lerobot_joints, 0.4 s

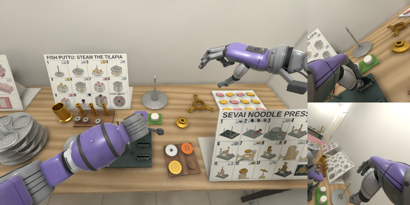R joints 32 56 -6 119 88 -56 -19, 449 -183 362, 32 38 -87, 56 66 50, 67, tips 15 6 124, 24 88 125, 6 88 125, -10 41 66. L joints 39 25 -60 104 2 -78 63, 437 46 66, 4 1 -100, -100 -2 -4, 0, tips 15 -39 124, 23 -52 125, 6 -53 125, -10 -43 56. Torso joints 526. Base. Head 0 48. Camera 98 0 621, 67 0 -74, 0 -100 0
{"right_j1.pos": 32.1, "right_j2.pos": 55.6, "right_j3.pos": -6.3, "right_j4.pos": 119.3, "right_j5.pos": 88.3, "right_j6.pos": -55.9, "right_j7.pos": -18.9, "right_grip.pos": 69, "right_thumb_x.pos": 15.2, "right_thumb_y.pos": 6.2, "right_thumb_z.pos": 124.5, "right_index_x.pos": 23.7, "right_index_y.pos": 87.6, "right_index_z.pos": 125.4, "right_middle_x.pos": 5.9, "right_middle_y.pos": 87.9, "right_middle_z.pos": 125.4, "right_ring_x.pos": -9.8, "right_ring_y.pos": 40.6, "right_ring_z.pos": 65.7, "left_j1.pos": 38.7, "left_j2.pos": 25.0, "left_j3.pos": -60.2, "left_j4.pos": 104.3, "left_j5.pos": 1.6, "left_j6.pos": -77.8, "left_j7.pos": 63.5, "left_grip.pos": 0, "left_thumb_x.pos": 15.1, "left_thumb_y.pos": -38.8, "left_thumb_z.pos": 124.1, "left_index_x.pos": 23.3, "left_index_y.pos": -52.2, "left_index_z.pos": 125.2, "left_middle_x.pos": 5.6, "left_middle_y.pos": -52.9, "left_middle_z.pos": 124.8, "left_ring_x.pos": -10.5, "left_ring_y.pos": -43.0, "left_ring_z.pos": 55.8, "t1.pos": 526.2, "forward.pos": 0.0, "left.pos": 0.0, "turn_left.pos": 0.0, "pan.pos": 0.0, "tilt.pos": 48.0}

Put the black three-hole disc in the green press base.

{"right_j1.pos": 32.1, "right_j2.pos": 55.6, "right_j3.pos": -6.3, "right_j4.pos": 119.3, "right_j5.pos": 88.4, "right_j6.pos": -55.9, "right_j7.pos": -18.9, "right_grip.pos": 70, "right_thumb_x.pos": 15.2, "right_thumb_y.pos": 6.5, "right_thumb_z.pos": 124.5, "right_index_x.pos": 23.7, "right_index_y.pos": 87.4, "right_index_z.pos": 125.4, "right_middle_x.pos": 5.9, "right_middle_y.pos": 88.1, "right_middle_z.pos": 125.4, "right_ring_x.pos": -9.8, "right_ring_y.pos": 40.6, "right_ring_z.pos": 65.8, "left_j1.pos": 38.0, "left_j2.pos": 24.8, "left_j3.pos": -60.4, "left_j4.pos": 102.6, "left_j5.pos": 0.8, "left_j6.pos": -76.0, "left_j7.pos": 63.8, "left_grip.pos": 0, "left_thumb_x.pos": 17.3, "left_thumb_y.pos": -57.3, "left_thumb_z.pos": 116.9, "left_index_x.pos": 20.7, "left_index_y.pos": -40.9, "left_index_z.pos": 120.2, "left_middle_x.pos": 5.3, "left_middle_y.pos": -45.9, "left_middle_z.pos": 121.1, "left_ring_x.pos": -10.7, "left_ring_y.pos": -42.1, "left_ring_z.pos": 56.5, "t1.pos": 526.3, "forward.pos": 0.0, "left.pos": 0.0, "turn_left.pos": 0.0, "pan.pos": 0.0, "tilt.pos": 48.0}
